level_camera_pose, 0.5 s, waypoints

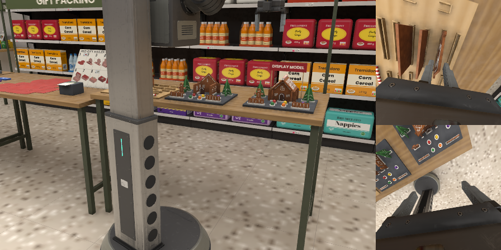R 366 39 1538, 0 100 0, 76 0 -65, 110. L -292 323 2182, 0 100 0, 43 0 90, 24. Base. Camera 1285, 0 31 95, 100 0 0
R591510635500600500576500435110 L427581795500600500543500590024 B500500500

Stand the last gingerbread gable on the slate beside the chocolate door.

L427581795500600500543500590000
